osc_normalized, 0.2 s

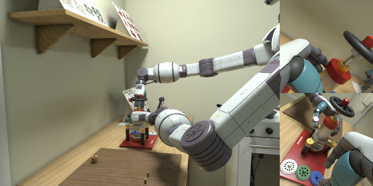R 836 -313 168, 0 0 -100, -5 100 0, 15, tips 22 33 153, 23 83 155, 9 54 93. L 772 -124 149, 37 -86 -35, -92 -40 1, 68, tips 21 -14 153, 33 -102 155, 9 -102 154. Base. Camera 282 1089 457, 37 -92 -12, -93 -37 -1

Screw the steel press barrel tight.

[0.000, 0.000, 0.000, 0.000, 0.000, 0.000, 0.75, 0.000, 0.000, 0.000, 0.000, 0.000, 0.000, 0.000, 0.000, 0.000, -0.004, -0.003, -0.003, 0.008, -0.008, 0.216, -0.14, 0.000, 0.000, 0.000, 0.000, 0.000, 0.000, 0.000, 0.000, 0.000, 0.000, 0.000, 0.000]
